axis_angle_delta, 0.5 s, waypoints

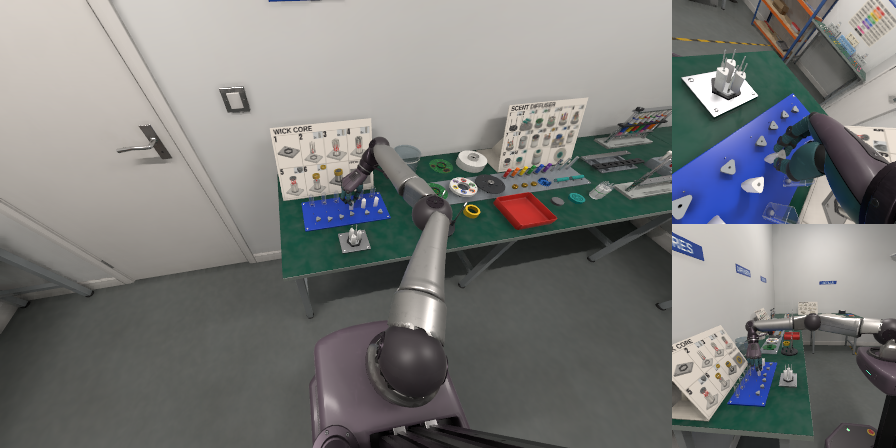R 660 -22 835, 0 0 -100, -36 93 0, 6, tips 14 36 125, 24 56 126, 6 58 125, -9 40 63, -21 39 57. Base. Head -9 52. Camera 18 141 1519, 61 -9 -79, -15 -99 0

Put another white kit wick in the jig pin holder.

position: 0.0 0.0 1.2; gripper: 0.0; thumb: 0.1 0.5 -0.1; index: -0.1 -0.3 -0.1; middle: 0.0 -0.3 -0.1; ring: -0.1 0.2 -0.3; little: 0.0 0.1 -0.2
